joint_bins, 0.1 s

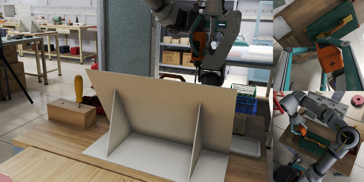R joints 129 20 -98 103 -59 93 49, 388 25 1049, -4 -10 -99, -86 -51 8, 30, tips 0 -9 194, 25 -15 193, -1 26 195. Torso joints 260. Camera 1371 243 1222, -84 -43 -32, -46 89 1

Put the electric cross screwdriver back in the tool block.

129 128 129 128 129 129 128 22 128 128 128 128 128 128 128 128 128 128
